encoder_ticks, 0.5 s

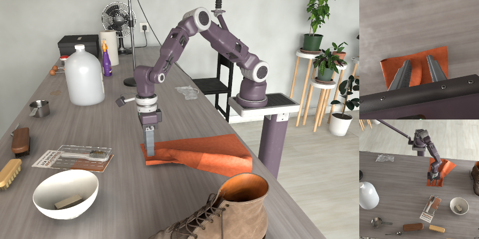R joints -12 50 24 85 -21 48 39, 562 179 15, 0 5 -100, 5 -100 -5, 37. Camera 631 966 510, -19 -88 -44, -98 22 0
1909,2617,2320,3010,1804,2599,2496,37

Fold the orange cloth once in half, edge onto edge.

1905,2624,2335,3002,1788,2606,2519,11
